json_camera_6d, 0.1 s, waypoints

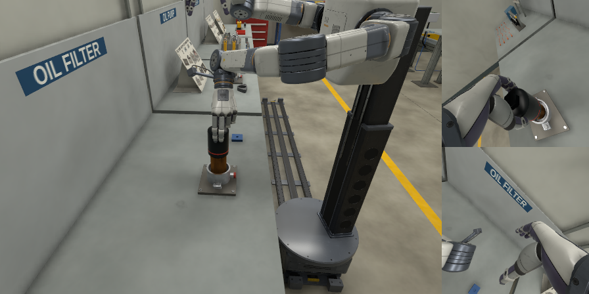R -40 -433 835, 1 84 54, -100 5 -7, 96, tips 15 -12 123, 21 106 124, 4 106 125, -13 107 122, -28 104 102. L -8 -48 848, -1 84 54, 0 -54 84, 64, tips 16 -7 125, 24 -86 126, 6 -85 125, -10 -43 56, -22 -42 51. Base. Camera 618, -1 -84 -54
{"right": {"position": [-0.040, -0.433, 0.835], "rotation": [0.088, 0.536, -0.840, -0.996, 0.053, -0.070], "gripper": 0.096, "thumb": [0.015, -0.012, 0.123], "index": [0.021, 0.106, 0.124], "middle": [0.004, 0.106, 0.125], "ring": [-0.013, 0.107, 0.122], "little": [-0.028, 0.104, 0.102]}, "left": {"position": [-0.008, -0.048, 0.848], "rotation": [-1.000, -0.010, -0.006, 0.000, -0.541, 0.841], "gripper": 0.064, "thumb": [0.016, -0.007, 0.125], "index": [0.024, -0.086, 0.126], "middle": [0.006, -0.085, 0.125], "ring": [-0.010, -0.043, 0.056], "little": [-0.022, -0.042, 0.051]}, "base": [0.000, 0.000, 0.000]}

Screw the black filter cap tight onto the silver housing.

{"right": {"position": [-0.040, -0.434, 0.836], "rotation": [0.088, 0.536, -0.840, -0.996, 0.053, -0.070], "gripper": 0.096, "thumb": [0.015, -0.012, 0.123], "index": [0.021, 0.106, 0.124], "middle": [0.004, 0.106, 0.125], "ring": [-0.013, 0.107, 0.122], "little": [-0.028, 0.104, 0.102]}, "left": {"position": [-0.009, -0.022, 0.863], "rotation": [-1.000, 0.001, 0.001, 0.000, -0.538, 0.843], "gripper": 0.049, "thumb": [0.017, -0.026, 0.124], "index": [0.023, -0.076, 0.125], "middle": [0.006, -0.076, 0.124], "ring": [-0.010, -0.043, 0.056], "little": [-0.022, -0.042, 0.051]}, "base": [0.000, 0.000, 0.000]}
